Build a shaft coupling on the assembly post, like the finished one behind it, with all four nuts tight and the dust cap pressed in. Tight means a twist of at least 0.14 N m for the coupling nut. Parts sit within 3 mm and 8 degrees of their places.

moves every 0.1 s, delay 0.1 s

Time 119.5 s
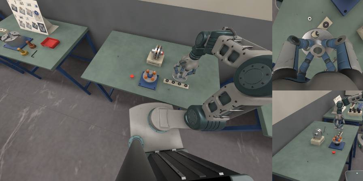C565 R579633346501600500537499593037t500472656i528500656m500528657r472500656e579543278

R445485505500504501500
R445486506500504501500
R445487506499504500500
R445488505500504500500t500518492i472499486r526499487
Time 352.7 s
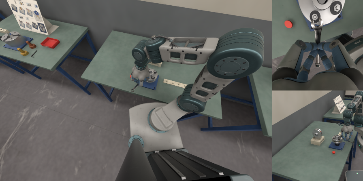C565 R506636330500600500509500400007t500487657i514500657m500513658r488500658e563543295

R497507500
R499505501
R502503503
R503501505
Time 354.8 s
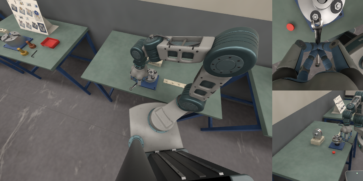C565 R505636332500600500500500400007t500487657i514500657m500513658r488500658e561543297

R499503499
R498506498500501500500
R498506498
R500504500
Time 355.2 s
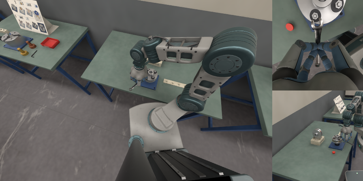C565 R504638331500600500500500400007t500487657i514500657m500513658r488500658e561543297

R502502503
R503501506
hold
hold
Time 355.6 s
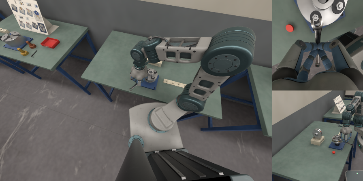C565 R505639333500600500499500400007t500487657i514500657m500513658r488500658e560543298

hold
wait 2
R502500503
R503499506
R502499506500502500500
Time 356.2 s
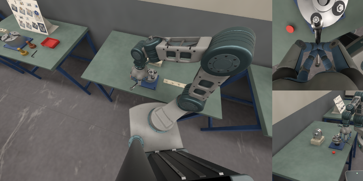C565 R506639334500600500500500400007t500487657i514500657m500513658r488500658e560543298

R500500505500504500500
R496500505500510500500
R494500507500515500500
R493500508500517500500
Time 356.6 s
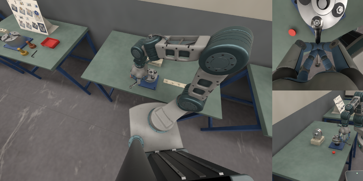C565 R505639337500600500486500401007t500487657i514500657m500513658r488500658e559544300

R494500509500518500500
R494500509500518500500
R495500509500518500500
R496500510501518500500
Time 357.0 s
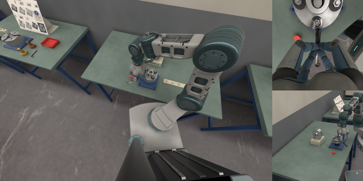C565 R502639340500600500464500407007t500487657i514500657m500513658r488500658e557545302

R496500510501519500500
R497499511500519501500
R498499511500518501500
R499500510500518500500
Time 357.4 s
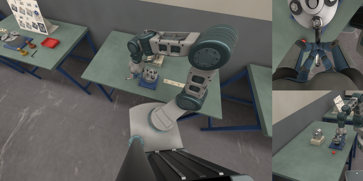C565 R501639345500600500438500422007t500487657i514500657m500513658r488500658e554546305

R499500511500519500500e496505503
R500500511500519500500
R501499510501518500500
R502500511500518500500
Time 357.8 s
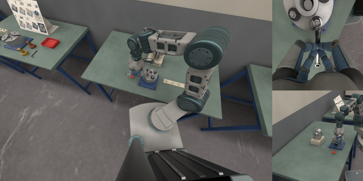C565 R501639350500600500421500438007t500487657i514500657m500513658r488500658e552547307

R502500511500519500500
R503500511500519500500
R504500510500519500500
R505499510500519500500
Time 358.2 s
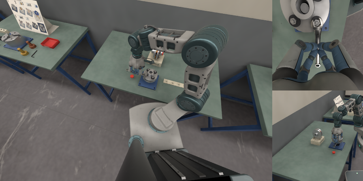C565 R502639355500600500407500464007t500487657i514500657m500513658r488500658e552548309

R506499510500519500500
R506500510500520500500
R507500509501520500500
R508499508501519500500
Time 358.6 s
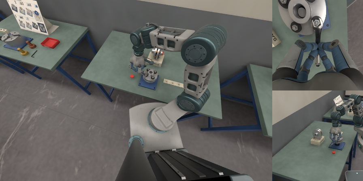C565 R504639359500600500401500490007t500487657i514500657m500513658r488500658e552549311

R508499508500519500500
R509500508500520499500
R510500507500520499500
R510499506500520500500
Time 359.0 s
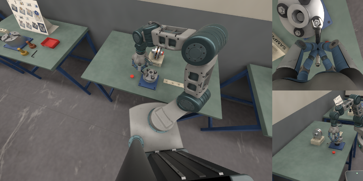C565 R507639362500600500401500513007t500487657i514500657m500513658r488500658e553549311

R510499506500519500500
R509500504500516499500
R506500502500511499500
R504499501500507500500
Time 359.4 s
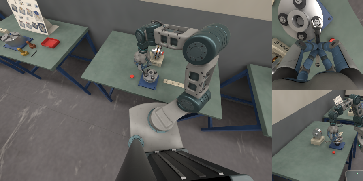C565 R511639364500600500406500535007t500487657i514500657m500513658r488500658e554549312

hold
hold
hold
R497500498500495499500
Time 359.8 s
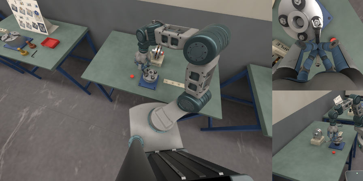C565 R511639364499600500407499536007t500487657i514500657m500513658r488500658e555549312

R493500496500488499500e495504500
R494500497500491500500
R497499499500497500500
R498499502
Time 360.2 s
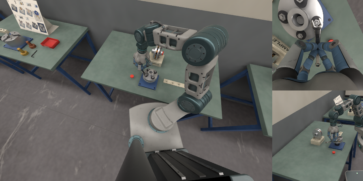C565 R509639363500600500403500526007t500487657i514500657m500513658r488500658e554550312

R496500503
R495500504
R493500505
hold
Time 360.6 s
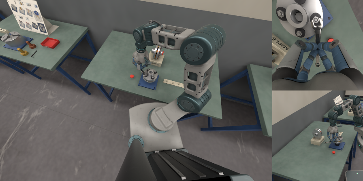C565 R507639365500600500403500526007t500487657i514500657m500513658r488500658e552550313

R498500501
hold
hold
R501494500
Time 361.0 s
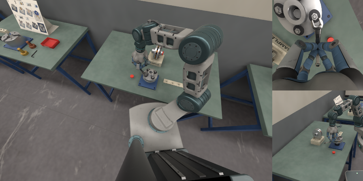C565 R507639365500600500403500525007t500487657i514500657m500513658r488500658e552551314

R501487500500498500500
R500483500500490500500
R499481500500480500500
R499478500500471500500
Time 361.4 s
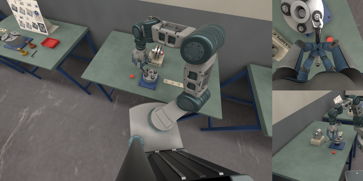C565 R507634365500600500401500516007t500487657i514500657m500513658r488500658e552550313

R500477499500467500500
R498489494500465500500
R495504489500464500500
R493514487500465499500
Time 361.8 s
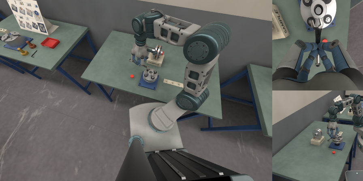C565 R506628363500600500408500461007t500487657i514500657m500513658r488500658e554547311

R494518488500468500500
R495518491500475500500
R497515494500483500500
R499508497500492500500
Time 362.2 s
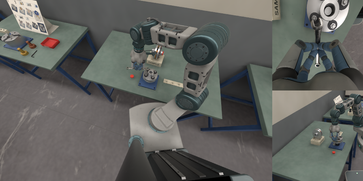C565 R504635359500600500427500431007t500487657i514500657m500513658r488500658e553548311

R500502499
R501500499500500500500
hold
R499500500
R498503498500498500500
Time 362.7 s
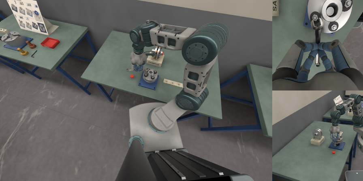C565 R504636359500600500430500428007t500487657i514500657m500513658r488500658e552548311

R497506497500496500500
R498507498
R500505500
R503502501
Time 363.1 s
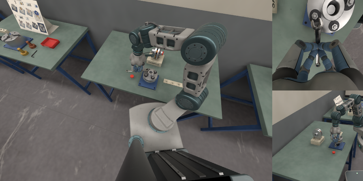C565 R503638358500600500433500426007t500487657i514500657m500513658r488500658e552548311

R505500501
R504500501
R502500501
hold
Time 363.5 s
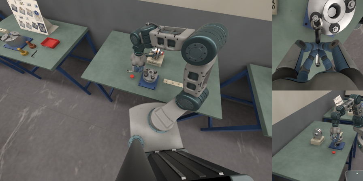C565 R504639358500600500433500426007t500487657i514500657m500513658r488500658e552548311

hold
R504499501
R506499502e503503497
R506500503500502500500
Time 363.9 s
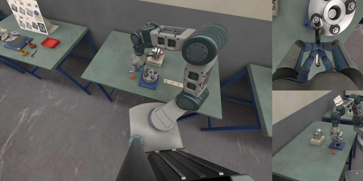C565 R505639359500600500433500426007t500487657i514500657m500513658r488500658e553548311

R503500503500504500500
R500500506500509500500
R500500509500515500500
R501500511500517500500
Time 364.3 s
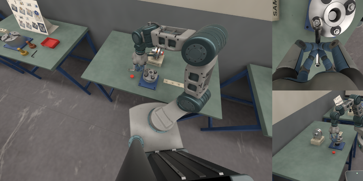C565 R506639362500600500424500435007t500487657i514500657m500513658r488500658e552549312

R501500511500518500500
R502499511500518500500
R503499510500518500500
R503500510500518500500
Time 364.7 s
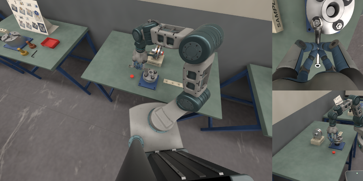C565 R507639366500600500410500457007t500487657i514500657m500513658r488500658e552550314

R504499510501517500500
R505499509501517500500
R505500510500518500500
R506500509500518500500
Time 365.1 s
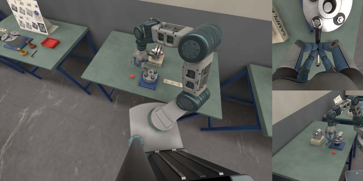C565 R509639370500600500402500481007t500487657i514500657m500513658r488500658e552551317

R506500509500518500500
R507499508500518500500
R508500508500518500500
R508500507501518500500
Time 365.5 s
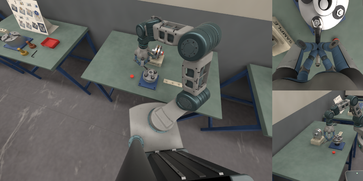C565 R512639373500600500400500504007t500487657i514500657m500513658r488500658e552551318

R509499507501519499500
R509500506500519499500
R509500506500519500500
R510499505500519500500e505503501
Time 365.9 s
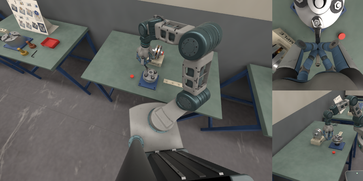C565 R515639376500600500404500529007t500487657i514500657m500513658r488500658e553551319

R510499504500519500500e505503501
R510500504500519500500e505501500
R510499503500518500500e504499500
R508499502500515499500e503500500
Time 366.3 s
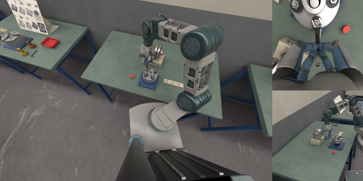C565 R519639378500600500415500553007t500487657i514500657m500513658r488500658e555552319

R506500501500511499500e502500499
Re501500500
hold
hold
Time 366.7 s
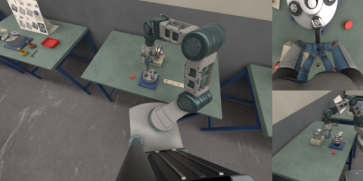C565 R521639378500600500421500561007t500487657i514500657m500513658r488500658e556552319

R496499499500495500500
R492500498500489500500
R493500499500491500500
hold
